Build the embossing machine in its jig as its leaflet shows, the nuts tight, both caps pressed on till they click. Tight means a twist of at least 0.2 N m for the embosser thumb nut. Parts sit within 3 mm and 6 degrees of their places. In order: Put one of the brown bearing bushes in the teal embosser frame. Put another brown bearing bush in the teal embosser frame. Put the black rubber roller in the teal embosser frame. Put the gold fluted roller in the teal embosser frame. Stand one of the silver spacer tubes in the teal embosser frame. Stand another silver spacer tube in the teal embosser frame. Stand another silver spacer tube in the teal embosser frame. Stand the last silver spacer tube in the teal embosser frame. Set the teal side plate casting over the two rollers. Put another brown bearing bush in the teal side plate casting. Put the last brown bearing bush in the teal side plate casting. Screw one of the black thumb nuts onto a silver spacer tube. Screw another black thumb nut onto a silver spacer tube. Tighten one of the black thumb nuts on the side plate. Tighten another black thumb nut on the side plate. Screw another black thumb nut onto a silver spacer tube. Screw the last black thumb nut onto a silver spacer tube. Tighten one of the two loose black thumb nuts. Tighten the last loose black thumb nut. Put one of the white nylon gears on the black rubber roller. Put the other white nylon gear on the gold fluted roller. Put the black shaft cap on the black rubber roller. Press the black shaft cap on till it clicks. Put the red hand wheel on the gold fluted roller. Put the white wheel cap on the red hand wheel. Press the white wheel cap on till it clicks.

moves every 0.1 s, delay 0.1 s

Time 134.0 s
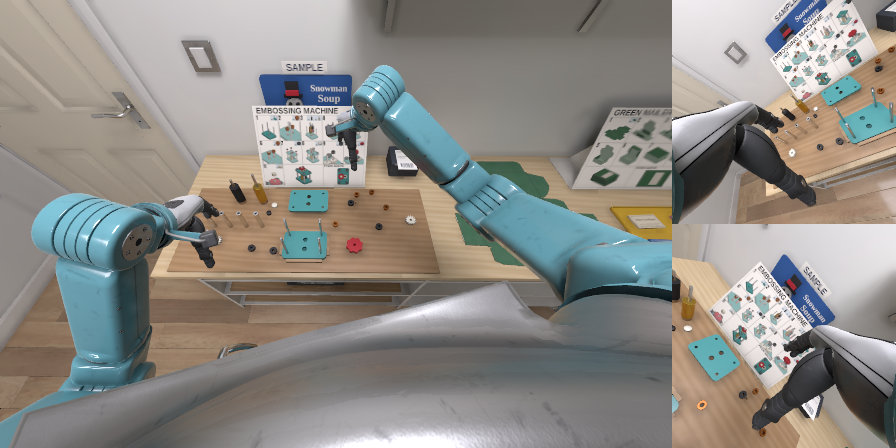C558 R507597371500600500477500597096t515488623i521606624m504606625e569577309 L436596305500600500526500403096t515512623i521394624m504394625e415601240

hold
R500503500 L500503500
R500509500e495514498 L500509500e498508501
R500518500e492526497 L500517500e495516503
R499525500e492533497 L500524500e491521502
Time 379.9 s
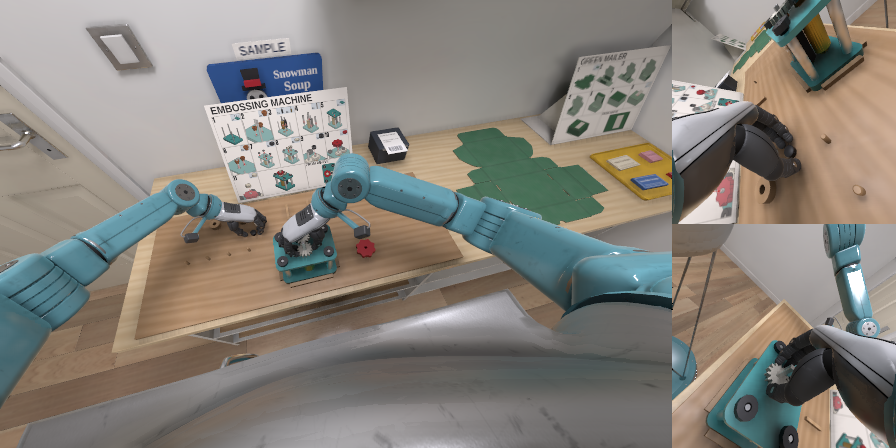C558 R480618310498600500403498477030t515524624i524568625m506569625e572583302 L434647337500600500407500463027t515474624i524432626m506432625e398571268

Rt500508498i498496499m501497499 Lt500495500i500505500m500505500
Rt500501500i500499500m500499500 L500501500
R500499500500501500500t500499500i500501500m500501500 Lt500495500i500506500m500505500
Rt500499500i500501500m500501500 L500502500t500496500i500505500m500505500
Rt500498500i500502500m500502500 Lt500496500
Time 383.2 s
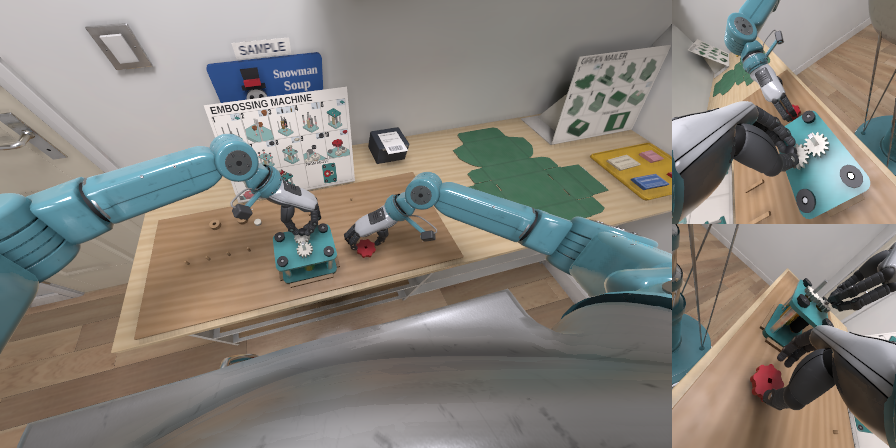C558 R520636322500600500400500492049t515515624i524579625m507579625e602578288 L478613319494598480405488470010t516466624i524441625m507441625e402555280

L500503500
L499502498t500494498i499503499m499503499
L499501497
L499501496
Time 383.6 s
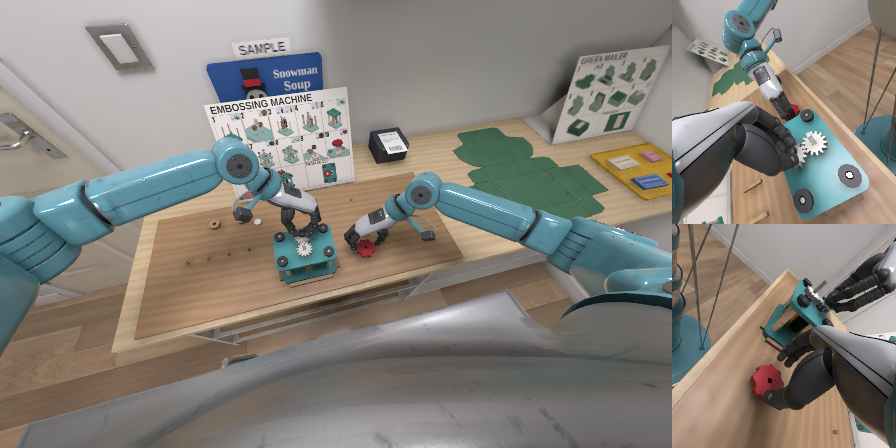C558 R520636322500600500400500492049t515515624i524579625m507579625e602578288 L478614318494598480405488470011t515466624i524441625m506440625e402556279

L499501497502500500500
L498501497505500499500t501493498
L498501497508500497500t501492498i499504498m500504498
L499501498510500496500
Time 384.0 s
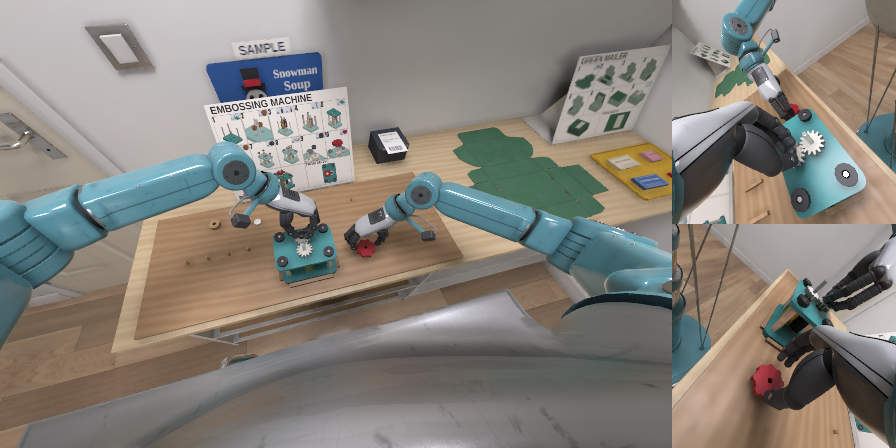C558 R520636322500600500400500492049t515515624i524579625m507579625e602578288 L477614317496599486405492469010t515466624i524441625m506440625e399556277

L499501499511500496500
L500502499509500497500t501490497i499505499m500505498
L500501499506500498500t501489497
L500501500503500499500
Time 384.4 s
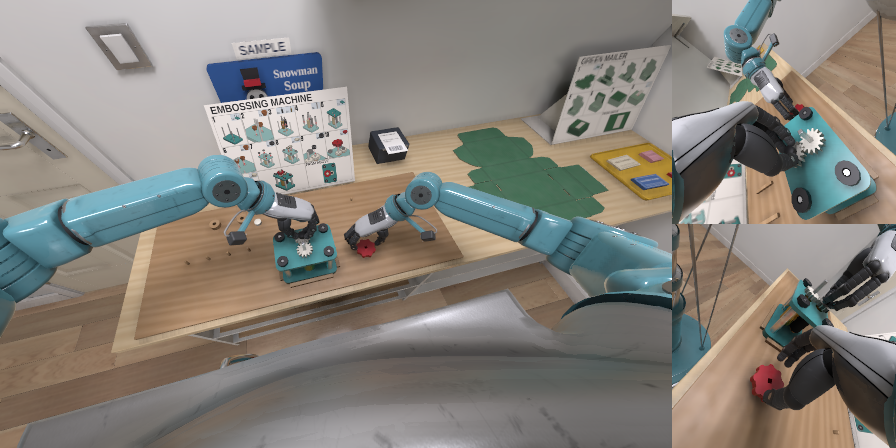C558 R520636322500600500400500492049t515515624i524579625m507579625e602578288 L477615317500600499405500469010t515466624i524441625m506441625e395558273

L500500500t501490497
Lt501492497
Lt501493498m500504499
R500501500t500499500i500502500m500501500 Lt500494499i499504499m500503499
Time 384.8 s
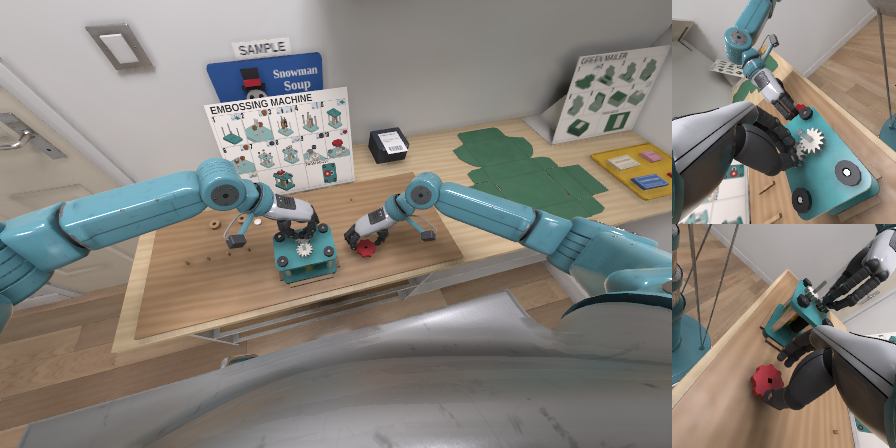C558 R520636322500600500400500492049t515515624i524579625m507579625e602578288 L478615317500600500405500469010t516466624i524441625m506441625e395558273

R500505500500501500500t500494500i500506500m500506500 Lt500498500i500501500m500501500
R499510499 Lt500499500i500499500m500499500
R499513499 Lt500500499i500498500
R499514500 Lt500501500i500498500m500498500
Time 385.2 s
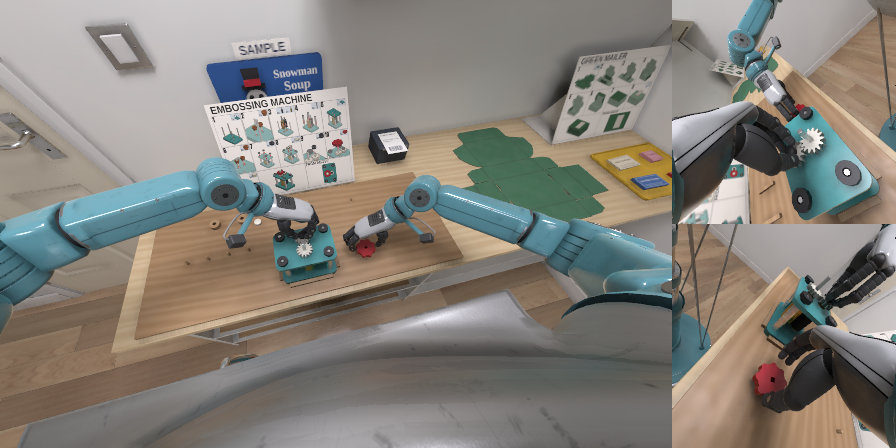C558 R520640322500600500400500492060t515510624i524584625m507584625e601579287 L477615317500600500405500469012t515467624i524439626m506439625e395558273

R500511500 Lt500502500i500497500m500498500
R501508500 L500498500t500505500i500494500m500494500
R500504500 L500493500t500507500i500494500m500494500
L500490500t500505500
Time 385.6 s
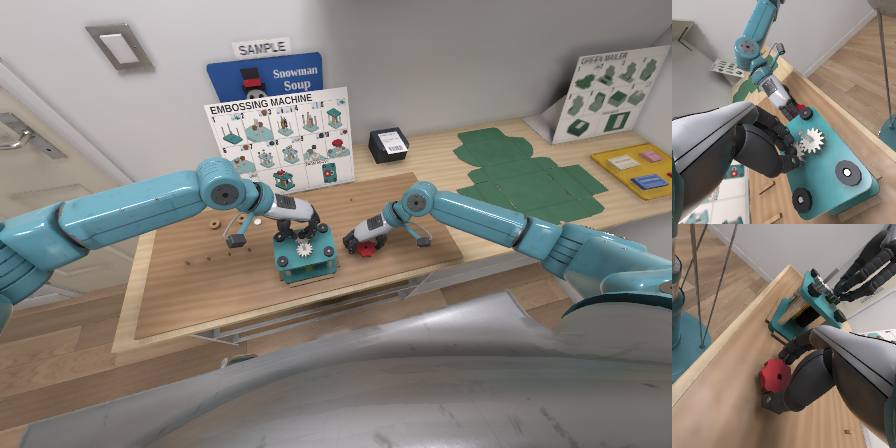C558 R520643322500600500400500492060t515509624i524584625m507585625e600581287 L478614317500600500405500469022t515471624i524434626m506434625e395557273

R500500500 L495491499t500503500
L490494497
L488498496m501499500e490495493
L489502496e492496494
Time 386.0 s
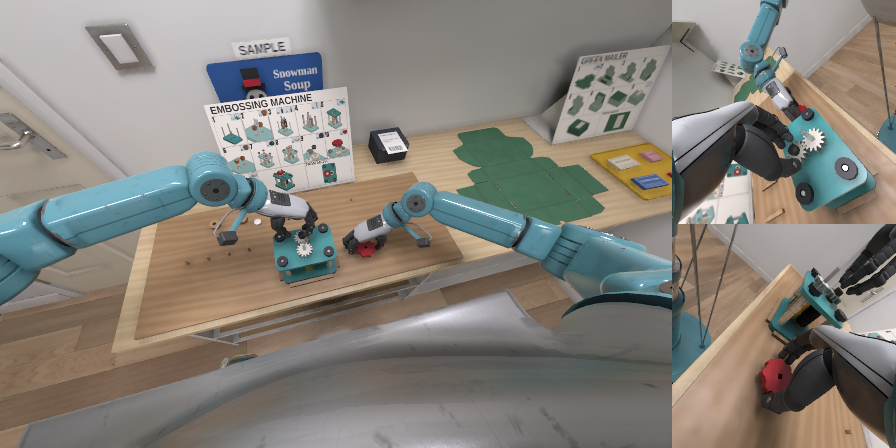C558 R520643322500600500400500492060t515509624i524584625m507585625e601581287 L474611316500600500405500469027t515474624i524432626m506432625e392556272

L493505498
L498506499
L500505500
L500506500
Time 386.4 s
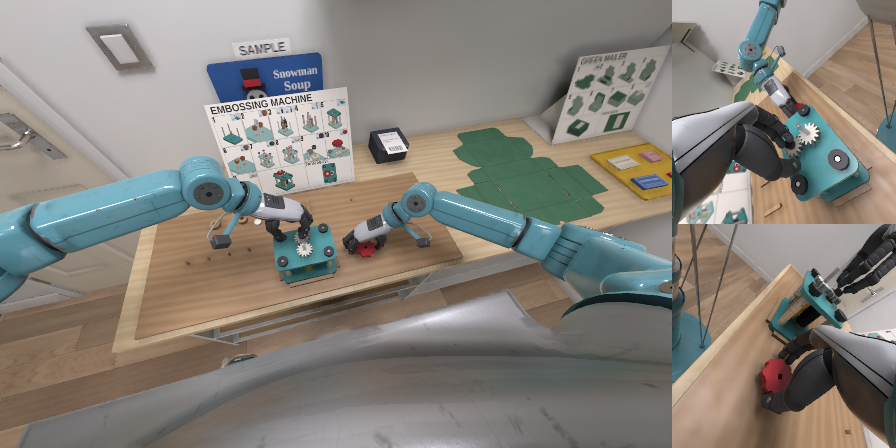C558 R520643322500600500400500492060t515509624i524584625m507585625e600581287 L473613316501600500405501469027t515474624i524433625m507432625e391556271

L499507500i499499500
L499507500i499498500
hold
Li500497501m499499501
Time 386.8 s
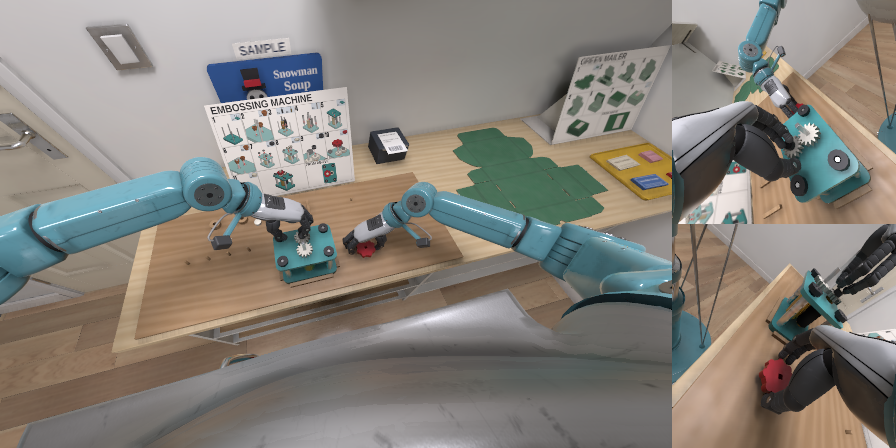C558 R520643322500600500400500492060t515509624i524584625m507585625e600581287 L473613316501600500405501469026t515474624i523433625m507433625e391556271

Lm499498501
Li501496501
Lm500498501
hold
Li501496501
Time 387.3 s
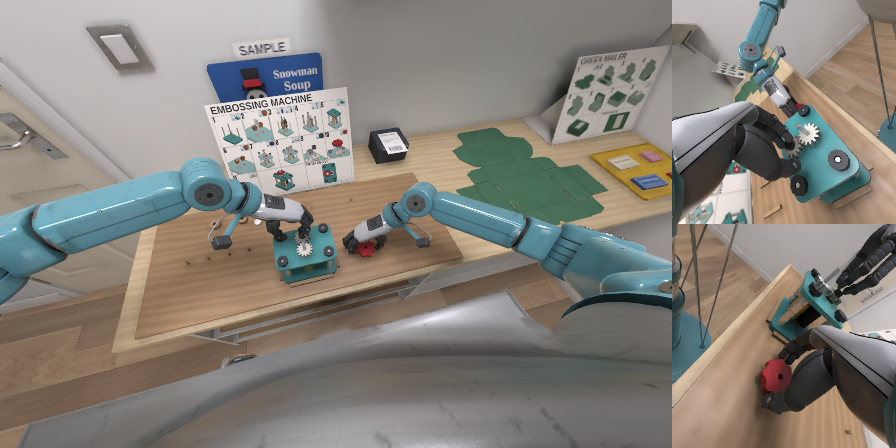C558 R520643322500600500400500492060t515509624i524584625m507585625e600581287 L473613316501600500405502469027t515474624i524433625m506432625e391556271

Rt500506500i500495500m500496500 L497505501499499501500t500503500i501492501m500495501
Ri500490500m500490500 L492500505499497501500m500494501
Rt500506500i500490500m500489500 L484499512499493501500t500503500i501492501
R500500501t500504500i500495500m500495500 L475506521500487501500i500495501m500497501
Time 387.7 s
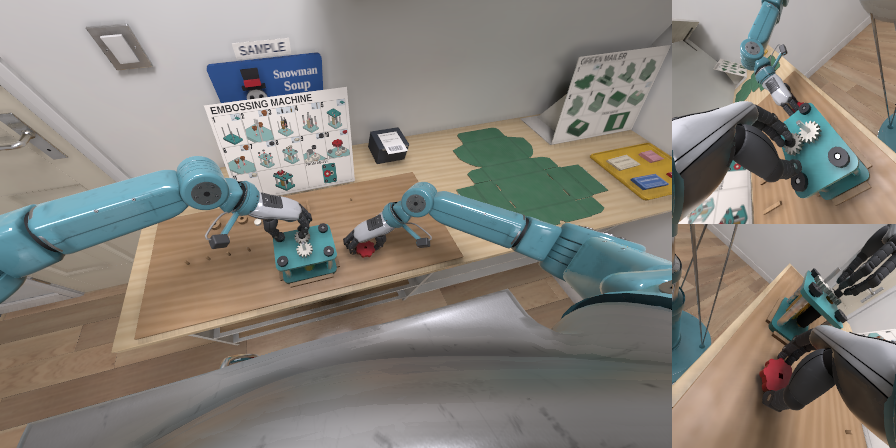C558 R520643322500600500400500492049t515513624i524577625m507577625e600581287 L470613318501600500406501465036t515477624i524426626m506427626e390556269

Ri500499500m500499500 L468514527500481501500i499501500m500501500
R500500500500501500500t501520497i499492499m499493498 L460523532500473501500i499504499m500502499
R500495500t503534492i498485497m499486496 L457528535500468500500
R500483500t504539489i498481496m499482494 L454532536500465500500
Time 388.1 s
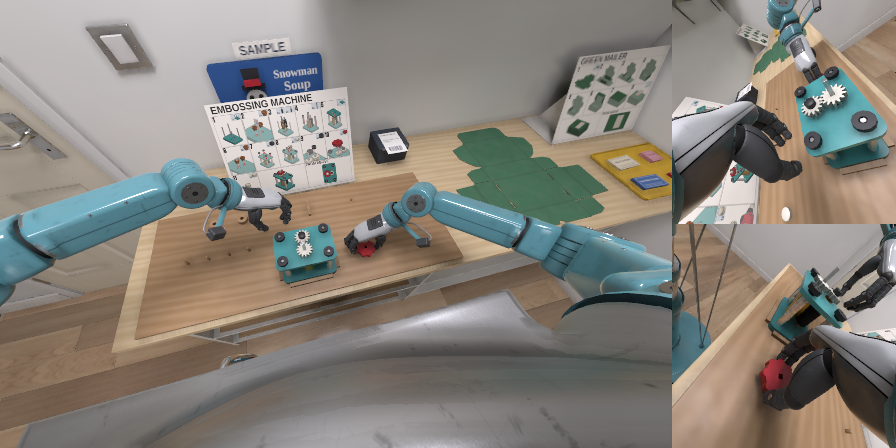C558 R520643322500600500400500493046t515516624i524577626m506577625e601580287 L455621331501600499424500434035t515478624i524428625m506428625e387558265

R498468500499501500500t503535490i498482496m500483494 L456534535501466500500i500501500m500501500
R493454499497503501500i499480496m500482495 L460535532501470500500
R486446497495505502500t502531492i499482496m499484495 L468534526501477500500
R479446495494506502500t502528493i499484497m499486496 L481530516501486501500e511512503
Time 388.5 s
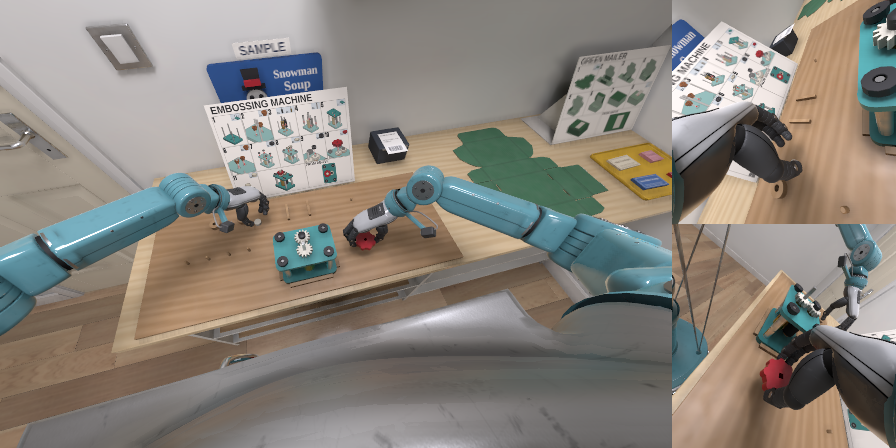C558 R517625322499600497400498497045t515516624i524576626m507576625e603576290 L438635343501600499458500409034t515478624i524429625m506429625e390565264

R471450492494507502500t501524495i498487498m499488497 L492522507501493501500
R462457490494507503500t501521496i499488498m500489497 L498511502
R456463488494507503500t501519497i499489499m500490498
R452469486494507503500t501518497i499490498m500491498
